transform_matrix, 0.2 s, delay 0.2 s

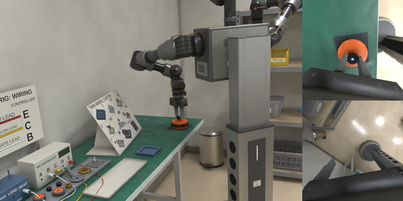R 424 -448 443, 0 0 -100, -99 -16 0, 110. L 315 209 68, 0 0 -100, -91 -41 0, 30. Base. Camera -1406 919 631, 93 -29 -23, -31 -95 -8
right matrix: 0.163 -0.987 -0.001 0.424 -0.987 -0.163 0.002 -0.448 -0.002 0.000 -1.000 0.443; gripper: 0.110
left matrix: 0.413 -0.911 0.002 0.315 -0.911 -0.413 -0.002 0.209 0.002 -0.001 -1.000 0.068; gripper: 0.030
base: 0.000 0.000 0.000

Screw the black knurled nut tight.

left matrix: 0.307 -0.952 0.001 0.315 -0.952 -0.307 -0.002 0.209 0.002 0.000 -1.000 0.065; gripper: 0.000
